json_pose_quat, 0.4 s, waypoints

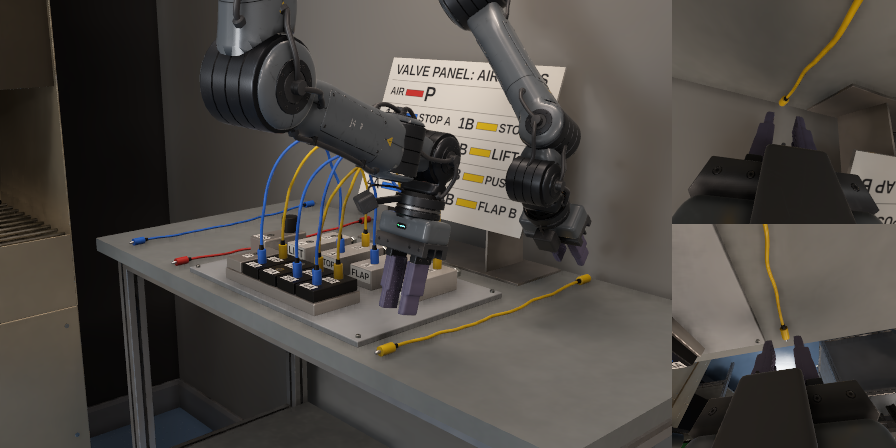R 149 19 71, -18 -19 -96, 73 -68 0, 28. L 417 295 69, 37 60 -71, -85 53 0, 28. Base. Camera 217 -1080 472, -14 96 -25, 99 14 -1
{"right": {"position": [0.149, 0.019, 0.071], "rotation": [0.052, 0.909, 0.395, -0.122], "gripper": 0.028}, "left": {"position": [0.417, 0.295, 0.069], "rotation": [0.335, -0.449, 0.807, 0.186], "gripper": 0.028}, "base": [0.000, 0.000, 0.000]}

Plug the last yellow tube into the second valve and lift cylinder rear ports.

{"right": {"position": [0.152, 0.021, 0.062], "rotation": [0.071, 0.903, 0.391, -0.165]}, "left": {"position": [0.423, 0.306, 0.064], "rotation": [0.392, -0.428, 0.786, 0.211]}}
